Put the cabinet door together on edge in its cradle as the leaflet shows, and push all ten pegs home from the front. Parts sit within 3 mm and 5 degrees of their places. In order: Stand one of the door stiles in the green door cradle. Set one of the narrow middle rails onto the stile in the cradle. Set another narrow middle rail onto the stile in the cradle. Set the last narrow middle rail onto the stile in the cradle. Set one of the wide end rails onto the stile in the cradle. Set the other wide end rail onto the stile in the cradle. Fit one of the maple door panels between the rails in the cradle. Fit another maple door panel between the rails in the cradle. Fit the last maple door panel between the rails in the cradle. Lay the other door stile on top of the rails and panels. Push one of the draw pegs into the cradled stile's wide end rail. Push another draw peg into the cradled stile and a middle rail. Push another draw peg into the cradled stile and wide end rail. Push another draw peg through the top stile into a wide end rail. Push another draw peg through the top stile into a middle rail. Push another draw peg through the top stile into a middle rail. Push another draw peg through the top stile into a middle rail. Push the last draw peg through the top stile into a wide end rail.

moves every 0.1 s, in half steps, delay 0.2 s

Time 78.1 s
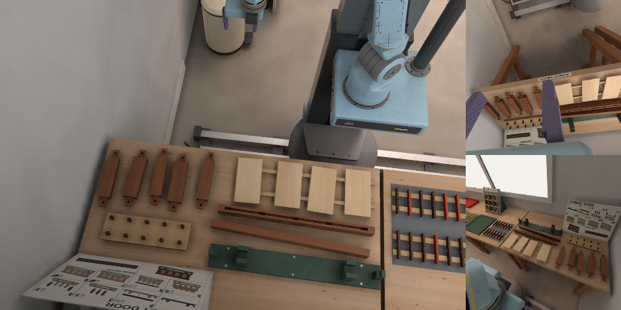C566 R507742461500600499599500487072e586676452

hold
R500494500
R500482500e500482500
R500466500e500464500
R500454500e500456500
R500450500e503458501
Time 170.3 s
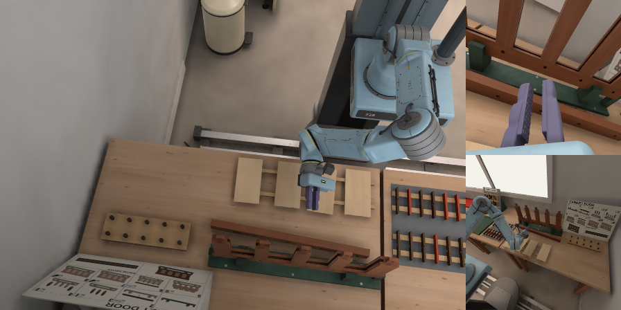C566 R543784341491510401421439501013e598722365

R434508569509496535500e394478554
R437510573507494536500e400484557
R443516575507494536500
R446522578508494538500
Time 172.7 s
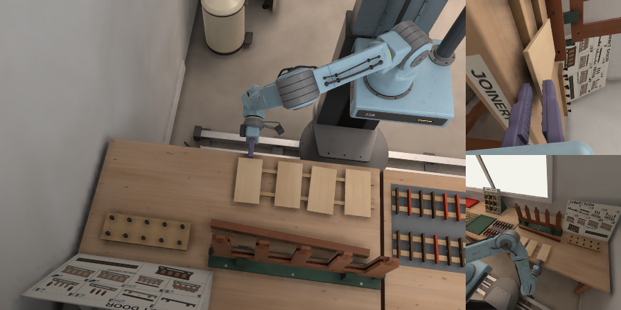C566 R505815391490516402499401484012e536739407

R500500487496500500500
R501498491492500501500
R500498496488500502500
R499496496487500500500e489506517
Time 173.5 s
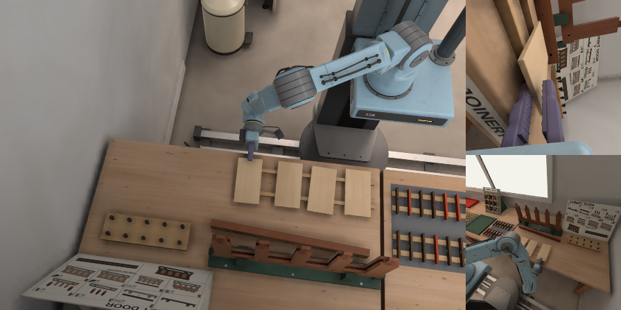C566 R505815388489506401499400495013e534740410

R500500500500500500487
hold
hold
hold
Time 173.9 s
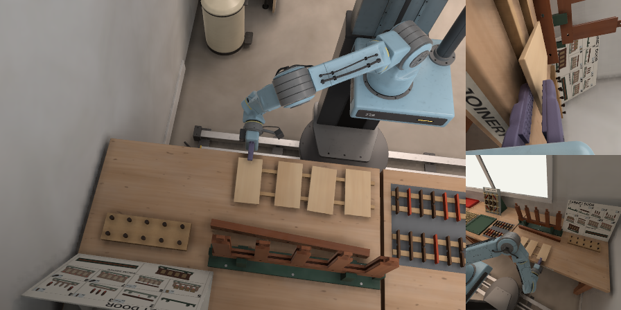C566 R505815388490505401499400495006e534740410

hold
hold
R500492500
R500478500
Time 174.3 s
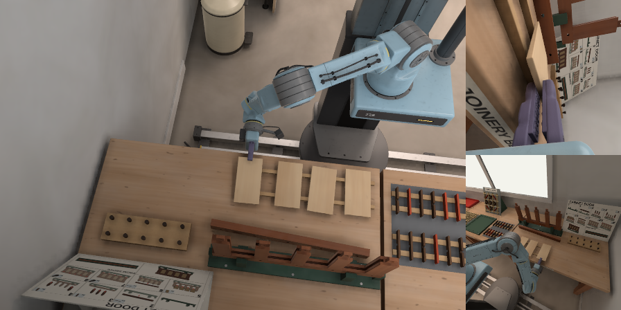C566 R505815388490506401499400495005e534740410

R500466500
R500456500
R500458500
R499468498
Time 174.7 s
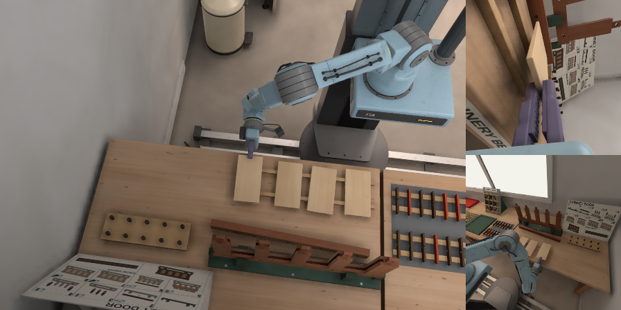C566 R505808388490506401499400494005e535734410

R499480498
hold
hold
hold
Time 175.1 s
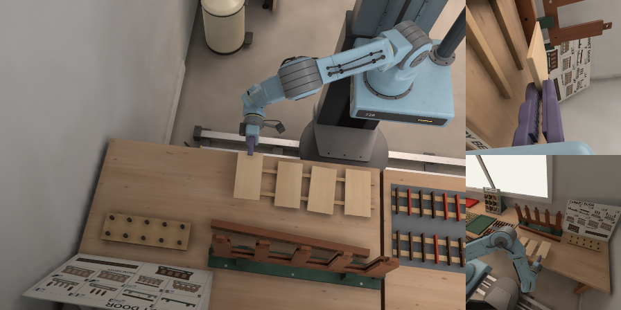C566 R505803388490506401499400494005e537730410

R512482487507506502500e528482462
R524466472517510504500
R534454460521514505500
R536450459523516504500
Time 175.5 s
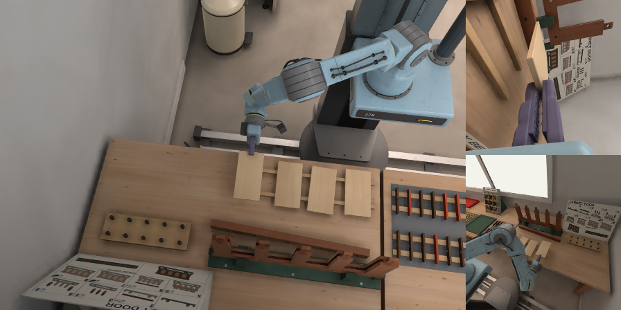C566 R508800385486511402500401488005e543726402

R540448457525516504500e611444414
R543444454525516504500e624444420
R543442454526518505500e640448424
R542442452526516505500e648454434
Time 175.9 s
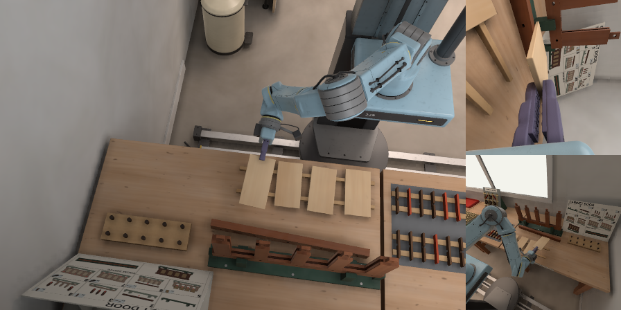C566 R516789376474528408501404470005e566714384

R544440452527516503500
R545438453526514501500
R546438453526514501500
R548436450528514500500
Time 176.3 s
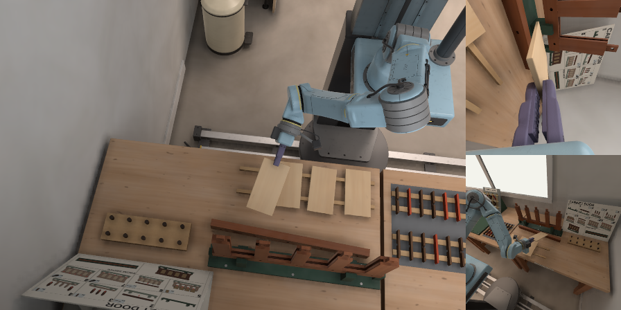C566 R526776366464545418498412452005e599704373

R551434447530512500500
R552432446530510500500e639474518
R554428444531508497500e626478528
R556428443530506495500
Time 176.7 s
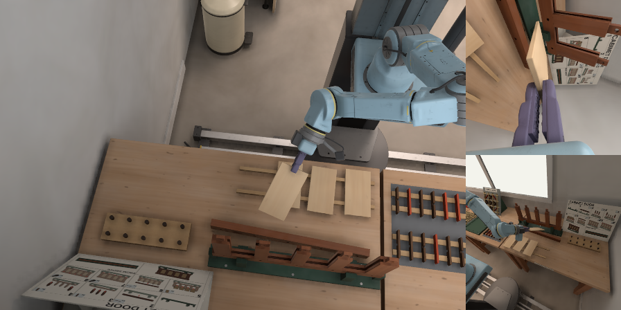C566 R537763356458562434493425434005e631697375

R554428446529504493500
R554430446528502489500
R552432446527500488500
R553436448528496483500
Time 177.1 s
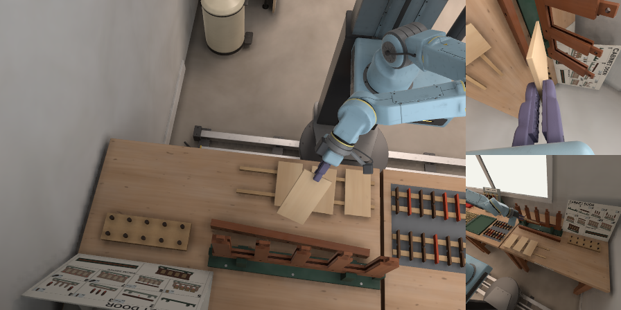C566 R550747344460577451487442420005e649692383

R557434447528492479500
R559434446527490475500
R557436447526490473500
R556436449526490473500
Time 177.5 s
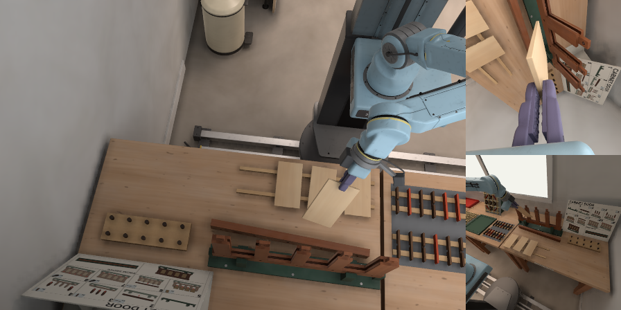C566 R562733333473591467484462409005e649689386

R556438449524488474500
R547446448521490477500
R534460447516494481500
R524470444513494484500
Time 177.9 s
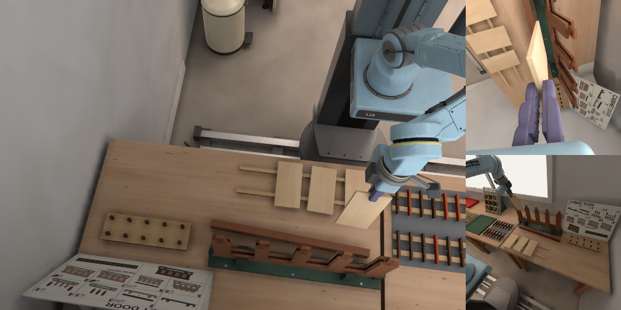C566 R574719323491598483486482403005e637686385

R513484450507496489500
R502496459502498495500
R498502473
hold
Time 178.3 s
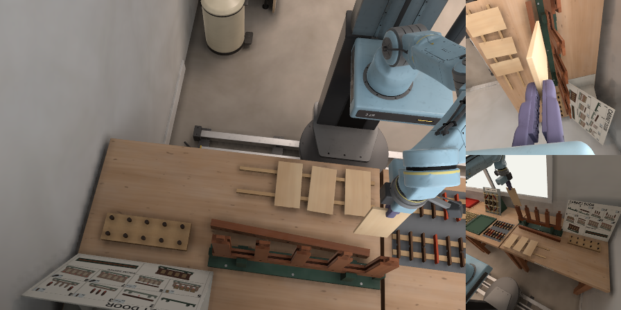C566 R577714313498599490488490401005e624691379

R500500500499500498500
hold
R499500498
R497502486
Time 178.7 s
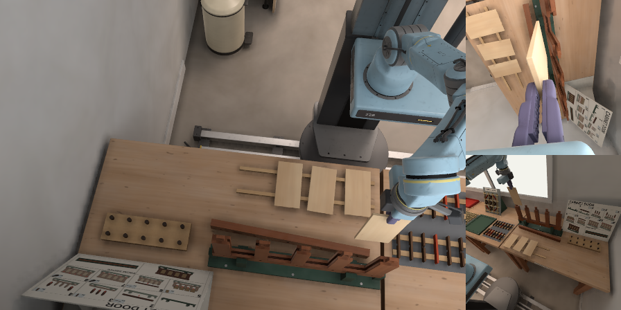C566 R577714311499599490488490401005e622692378

R495506470497500499500
R492512462496502500500
R494514466496502500500
R497514480
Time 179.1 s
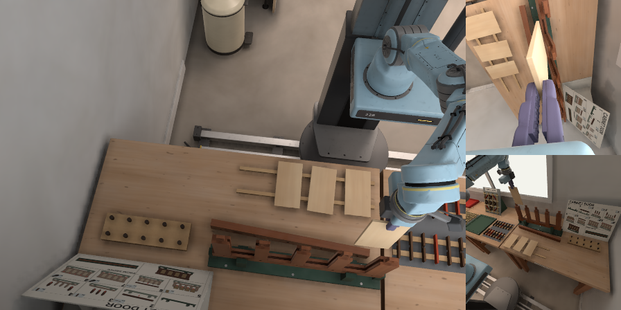C566 R576715306499599489487488401005e617696376

R498514490
R500514496
R501514497502500499500
R501510497
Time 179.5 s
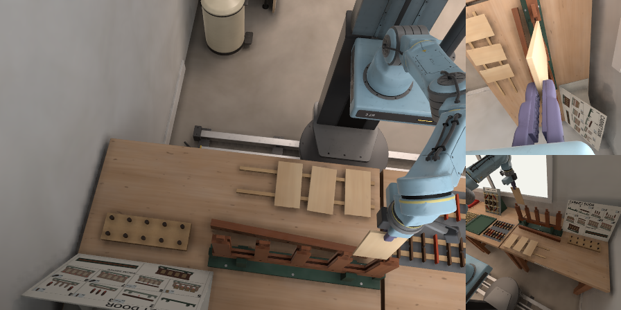C566 R576719303499599487487487402005e615698374

R500504500
hold
hold
R501510497503500501500
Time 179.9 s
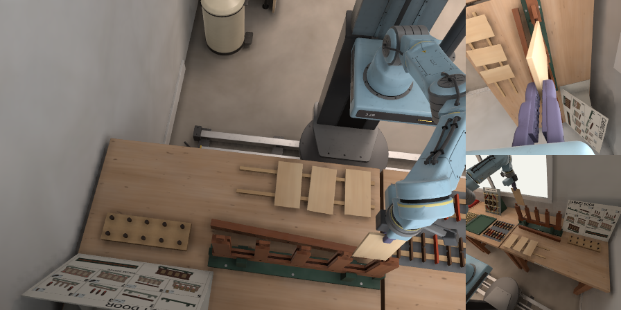C566 R576720303499599488487488402005e615699374

R500522496504500500500
R500524494504500500500
R499520496504500499500
R500518496504500499500
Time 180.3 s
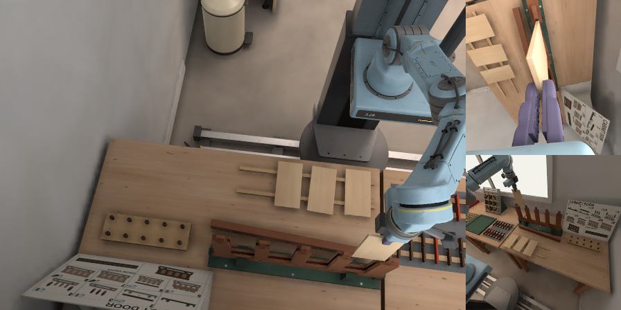C566 R576723302499600491487491401005e616701372

R500516496
R499512496503500501500
R499510498
R499506498502500499500
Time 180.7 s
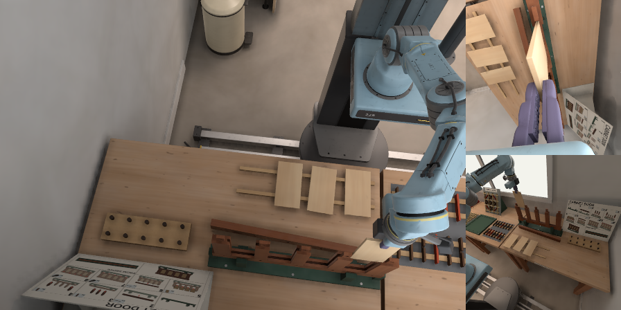C566 R576727301499600493487493401005e615703371

hold
hold
hold
R499520496502500499500e503516490
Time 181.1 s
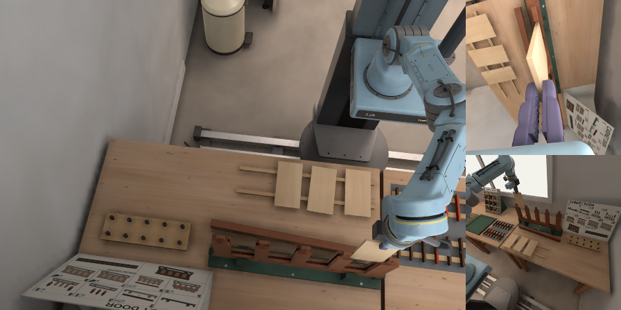C566 R576728301500600494487494401005e614703371

R499544492506500500500e504528483
R500564489506500500500e515528482
R500572494504500499500e523524481
R500576496502500499500
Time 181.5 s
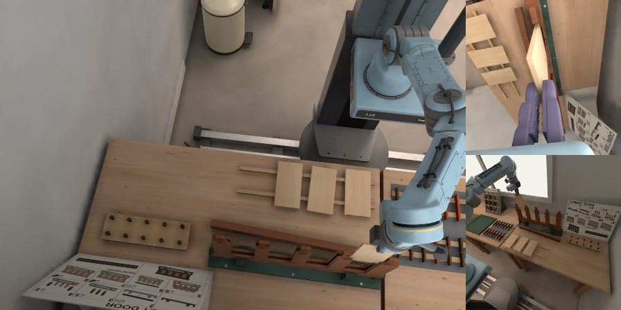C566 R576736300500600497487497401005e616708368

R500578496503500501500
R501576497
R502572499
R502552499
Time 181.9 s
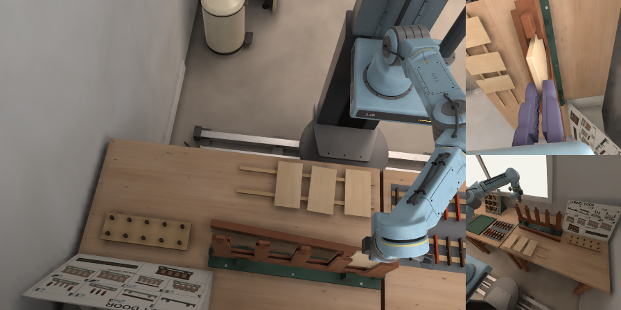C566 R576753299500600499487499401005e622713365

R500534500
R500526500
R502520499
R500510500
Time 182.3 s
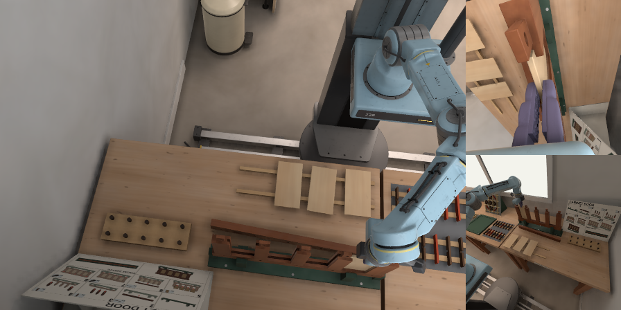C566 R576762299500600499487499401005e625717364

R500508500502500499500
hold
hold
R502508499500500500514
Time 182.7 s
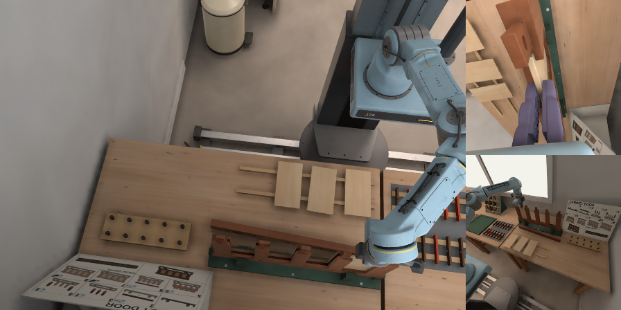C566 R576762299500600499487499401005e625717364

R502508499500500500510
hold
hold
hold
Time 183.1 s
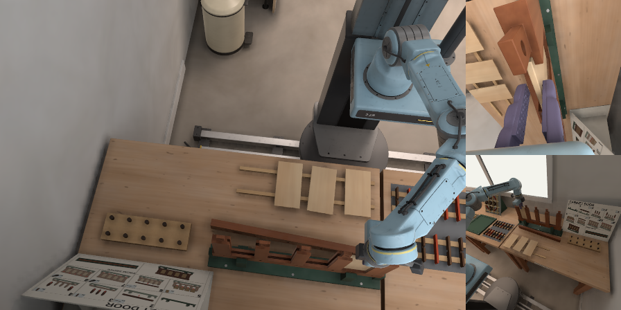C566 R576764299500600499487499401016e625717363

hold
R499496498
R499490496
R499472496e490496502
R499452503497500499497e491486504
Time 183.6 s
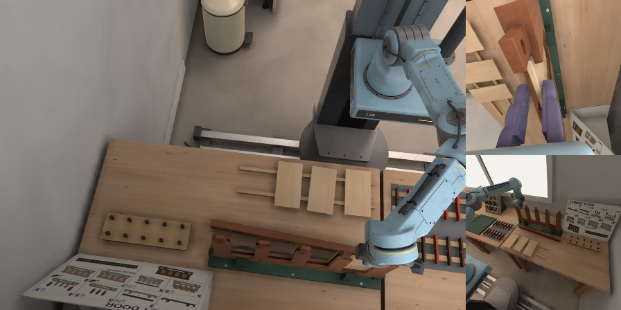C566 R576762298500600499487499401016e625717363

R494446519491498499500e508460516
R486454537484498497500e528444528
R482484549479498495500e540448528
R479516553477496496500
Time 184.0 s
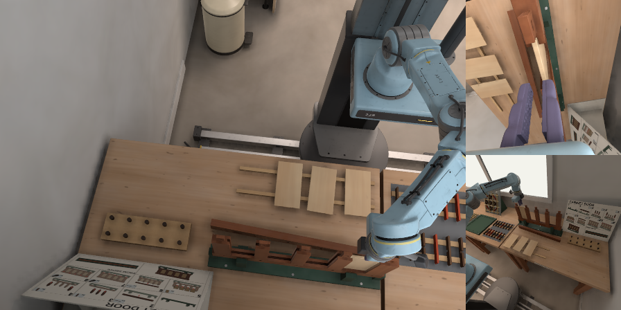C566 R575752302502600493488493401013e627710367

R481534556475496496500
R478538566473498497500
R475540571471498496500
R473544576469498497500e498460529
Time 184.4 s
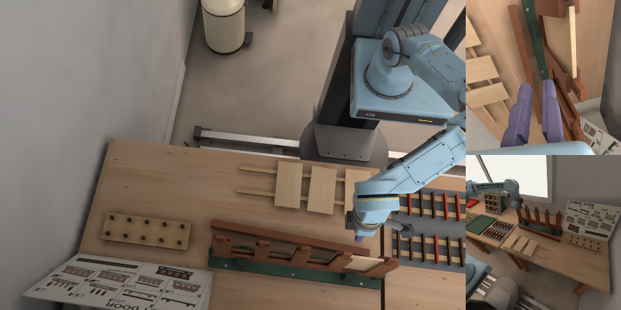C566 R570758315505596474490475404013e634701373

R469546582465498498500e482462526
R468548587465498498500e462464525
R468548587465498498500e445468523
R469550588463498499500e428478518
